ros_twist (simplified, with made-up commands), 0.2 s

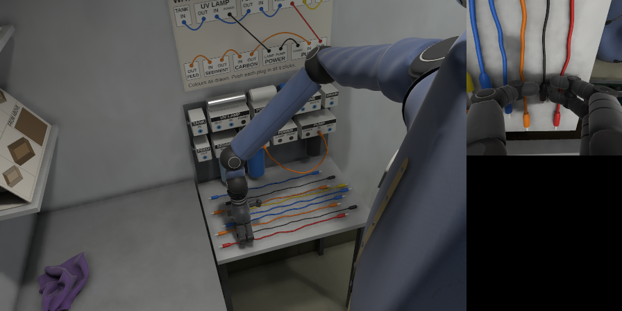R 629 -407 725, -3 4 -100, -61 79 5, 17, tips 0 -21 158, 15 19 160, -15 19 160. Base. Camera 155 474 1883, 38 -70 -61, -91 -41 -9

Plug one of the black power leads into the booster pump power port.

twist: {linear: {x: -0.002, y: -0.001, z: -0.007}, angular: {x: 0.00, y: 0.00, z: 0.00}}
gripper: {position: 0.012}
thumb: {thumb_x: 0.000, thumb_y: 0.026, thumb_z: -0.005}
index: {index_x: 0.000, index_y: -0.029, index_z: -0.001}
middle: {middle_x: 0.000, middle_y: -0.024, middle_z: 0.000}
cmd_vel: {linear: {x: 0.000, y: 0.000}, angular: {z: 0.00}}
